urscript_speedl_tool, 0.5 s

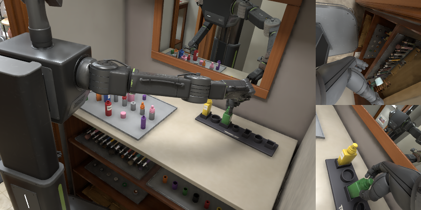R 398 696 1032, 0 100 0, 12 0 99, 33, tips 12 16 105, 20 62 105, 5 62 105, -8 34 56, -18 33 50. L -426 907 940, 90 -22 37, -25 -97 3, 81, tips 13 10 103, 18 -89 104, 3 -90 105, -11 -90 102, -24 -88 86. Base. Camera 1621, 4 56 83, 100 -8 0

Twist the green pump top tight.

speedl(in_tool([0.000, 0.000, 0.000, 0.00, 0.00, 0.00]), a=5) # right
rq_move(199) # right
set_thumb([0.001, 0.019, 0.000]) # right
set_index([0.000, -0.013, 0.002]) # right
set_middle([0.002, -0.018, 0.000]) # right
set_ring([0.000, 0.000, 0.000]) # right
set_little([0.000, 0.000, 0.000]) # right
speedl(in_tool([0.000, 0.000, 0.000, 0.00, 0.00, 0.00]), a=5) # left
rq_move(0) # left
set_thumb([0.000, 0.000, 0.000]) # left
set_index([0.000, 0.000, 0.000]) # left
set_middle([0.000, 0.000, 0.000]) # left
set_ring([0.000, 0.000, 0.000]) # left
set_little([0.000, 0.000, 0.000]) # left
set_base([0.000, 0.000, 0.000])
